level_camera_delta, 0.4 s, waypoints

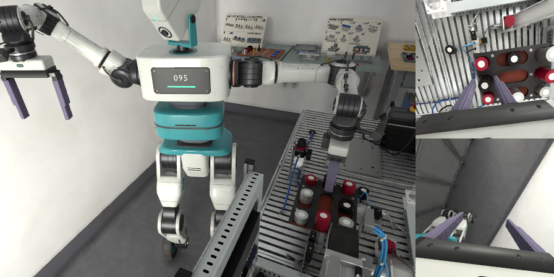R -488 353 742, 0 100 0, -99 0 12, 128. L 355 589 680, 0 100 0, -43 0 -90, 53. Base. Camera 716, -2 52 85, 100 4 0

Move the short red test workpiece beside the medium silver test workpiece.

R500500500 L498474501500500500500 B500500500
